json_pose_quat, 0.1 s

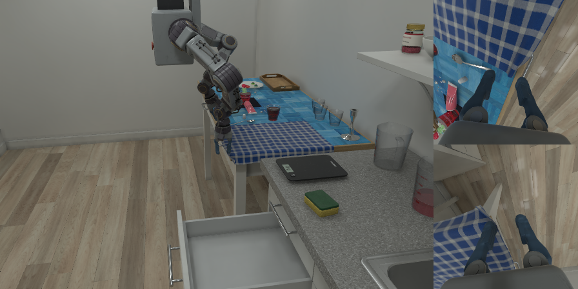R 183 -232 878, 0 0 -100, -100 -1 0, 32. L 224 102 916, 43 0 -90, -90 -1 -43, 34. Base. Camera -44 -1637 1546, 13 90 -41, 99 -15 -1
{"right": {"position": [0.183, -0.232, 0.878], "rotation": [0.001, -0.711, 0.704, -0.001], "gripper": 0.032}, "left": {"position": [0.224, 0.102, 0.916], "rotation": [0.155, -0.693, 0.687, -0.154], "gripper": 0.034}, "base": [0.000, 0.000, 0.000]}

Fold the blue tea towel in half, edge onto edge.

{"right": {"position": [0.191, -0.231, 0.921], "rotation": [0.001, -0.711, 0.703, 0.000]}, "left": {"position": [0.235, 0.101, 0.945], "rotation": [0.123, -0.699, 0.694, -0.119]}}
